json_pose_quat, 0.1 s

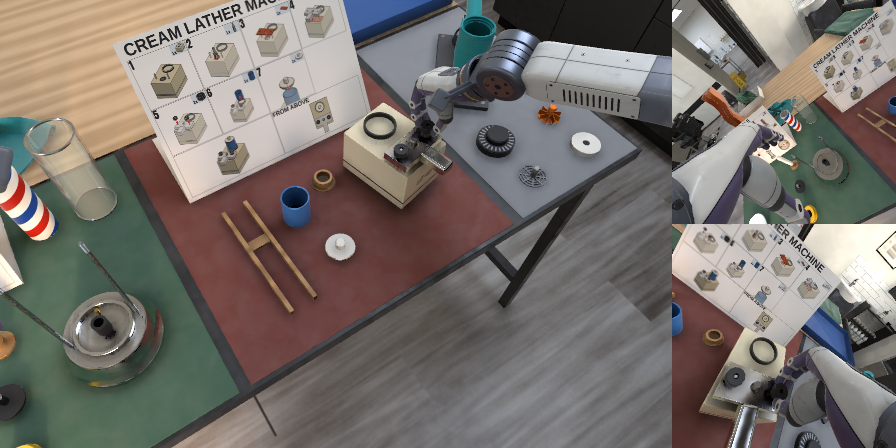R 667 -395 138, 0 1 -100, 100 1 0, 16, tips 13 32 124, 24 63 125, 7 62 126, -10 43 56, -22 42 51. L 564 234 409, 0 0 -100, -100 0 0, 96, tips 15 12 123, 21 -106 124, 4 -106 125, -13 -107 122, -28 -104 102. Camera 227 82 794, 46 -29 -84, -54 -84 0
{"right": {"position": [0.667, -0.395, 0.138], "rotation": [0.002, -0.704, -0.710, -0.002], "gripper": 0.016, "thumb": [0.013, 0.032, 0.124], "index": [0.024, 0.063, 0.125], "middle": [0.007, 0.062, 0.126], "ring": [-0.010, 0.043, 0.056], "little": [-0.022, 0.042, 0.051]}, "left": {"position": [0.564, 0.234, 0.409], "rotation": [0.000, 0.708, -0.707, 0.000], "gripper": 0.096, "thumb": [0.015, 0.012, 0.123], "index": [0.021, -0.106, 0.124], "middle": [0.004, -0.106, 0.125], "ring": [-0.013, -0.107, 0.122], "little": [-0.028, -0.104, 0.102]}}

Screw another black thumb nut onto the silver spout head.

{"right": {"position": [0.665, -0.396, 0.136], "rotation": [-0.001, -0.755, -0.656, 0.001], "gripper": 0.001, "thumb": [0.017, 0.048, 0.119], "index": [0.022, 0.054, 0.122], "middle": [0.006, 0.053, 0.122], "ring": [-0.011, 0.044, 0.055]}, "left": {"position": [0.564, 0.233, 0.408]}}
